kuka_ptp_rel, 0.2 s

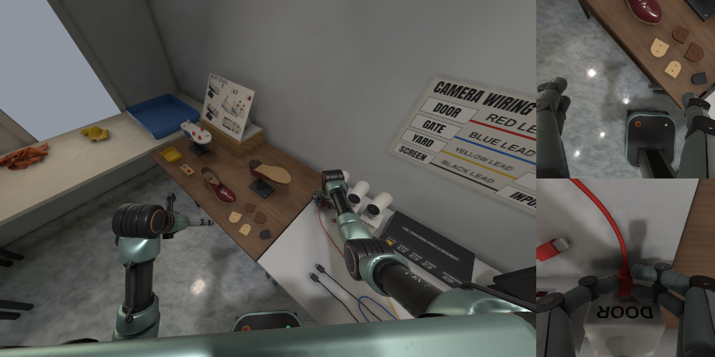R joints 30 5 56 -3 -79 -50, 596 -306 31, 12 -12 -99, 67 74 -1, 11, tips 0 -15 129, 12 13 130, -12 12 130. L joints -6 7 138 6 -108 95, 420 250 235, 42 0 -91, 0 -100 0, 126, tips 0 75 145, 12 -74 147, -12 -74 147. Torso joints 807. Base. Camera 129 -3 786, 65 -4 -75, -6 -100 0

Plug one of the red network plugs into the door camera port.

R: PTP_REL {A1 0.75, A2 0.24, A3 -1.26, A4 0.20, A5 0.50, A6 -0.19}
R: GRIP(0.0)
L: PTP_REL {A1 0.07, A2 -0.06, A3 -0.09, A4 -0.06, A5 -0.01, A6 -0.06}
